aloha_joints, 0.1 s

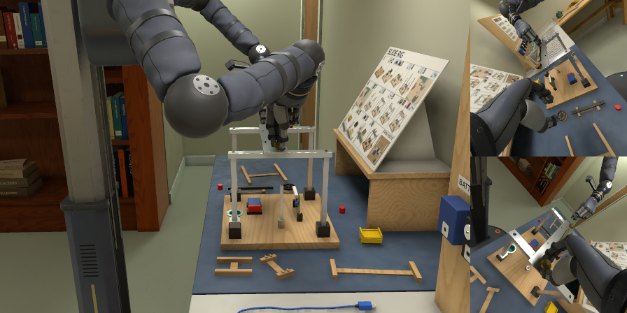R joints 30 45 -47 117 81 -77 -52, 363 -117 1076, 0 -1 -100, -24 97 -1, 17, tips 15 30 124, 24 61 125, 7 63 125, -10 43 56, -22 42 51. L joints 81 77 -122 112 131 -31 -88, 358 261 1042, 2 -14 -99, -14 98 -14, 33, tips 15 -23 124, 23 -70 125, 6 -71 125, -10 -40 66, -22 -39 59. Torso joints 934. Base. Camera 251 -1112 1362, 1 95 -30, 100 -2 -2
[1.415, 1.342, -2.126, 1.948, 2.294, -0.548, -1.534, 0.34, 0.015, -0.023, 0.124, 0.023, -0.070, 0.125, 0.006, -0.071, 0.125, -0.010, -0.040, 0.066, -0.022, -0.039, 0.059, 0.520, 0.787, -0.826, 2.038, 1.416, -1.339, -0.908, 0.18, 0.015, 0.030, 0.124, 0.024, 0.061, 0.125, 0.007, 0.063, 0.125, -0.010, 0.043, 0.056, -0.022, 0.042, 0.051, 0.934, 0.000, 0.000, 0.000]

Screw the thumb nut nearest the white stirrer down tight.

[1.416, 1.343, -2.127, 1.949, 2.292, -0.547, -1.533, 0.34, 0.015, -0.023, 0.124, 0.023, -0.070, 0.125, 0.006, -0.071, 0.125, -0.010, -0.040, 0.066, -0.021, -0.039, 0.059, 0.425, 0.839, -0.779, 2.144, 1.254, -1.206, -0.606, 0.02, 0.017, 0.042, 0.121, 0.023, 0.055, 0.123, 0.006, 0.057, 0.123, -0.010, 0.043, 0.056, -0.021, 0.042, 0.051, 0.934, 0.000, 0.000, 0.000]
